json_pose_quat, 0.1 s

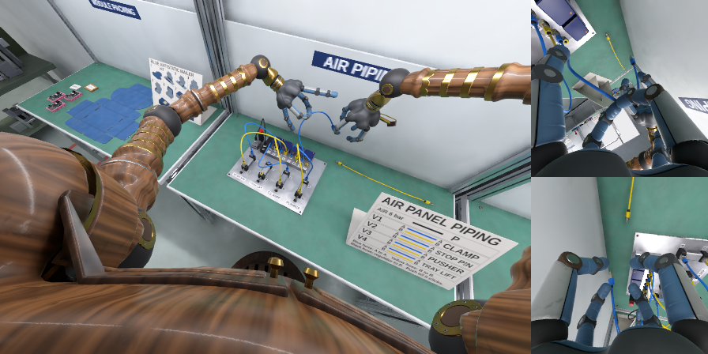R 780 -188 267, 24 16 -96, -54 84 1, 58, tips 0 -38 178, 38 0 179, 0 39 179, -38 0 178. L 774 -12 321, -7 -82 -57, 100 -4 -6, 0, tips 0 7 163, 116 0 177, -1 -10 165, -129 0 171. Base. Camera 104 17 872, 49 13 -86, 25 -97 0
{"right": {"position": [0.780, -0.188, 0.267], "rotation": [0.137, -0.277, 0.950, 0.044], "gripper": 0.058, "thumb": [0.000, -0.038, 0.178], "index": [0.038, 0.000, 0.179], "middle": [0.000, 0.039, 0.179], "ring": [-0.038, 0.000, 0.178]}, "left": {"position": [0.774, -0.012, 0.321], "rotation": [0.301, 0.630, 0.623, -0.352], "gripper": 0.000, "thumb": [0.000, 0.007, 0.163], "index": [0.116, 0.000, 0.177], "middle": [-0.001, -0.010, 0.165], "ring": [-0.129, 0.000, 0.171]}, "base": [0.000, 0.000, 0.000]}

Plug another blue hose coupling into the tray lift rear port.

{"right": {"position": [0.781, -0.186, 0.266]}, "left": {"rotation": [0.302, 0.629, 0.623, -0.352], "thumb": [0.000, -0.012, 0.146], "middle": [0.000, 0.019, 0.137], "ring": [-0.130, 0.000, 0.171]}}
